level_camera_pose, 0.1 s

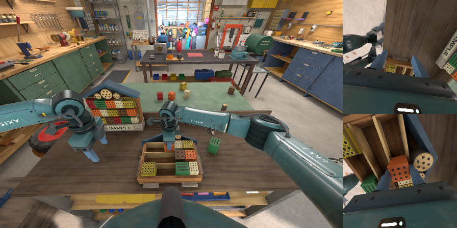R -10 489 364, -1 100 6, -1 -6 100, 48. L -271 395 263, 0 100 0, -1 0 100, 65. Base. Head 0 40. Camera 585, 0 64 77, 100 0 0
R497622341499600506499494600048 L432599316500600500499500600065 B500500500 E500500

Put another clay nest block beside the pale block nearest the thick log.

R498623341499600505499495600038
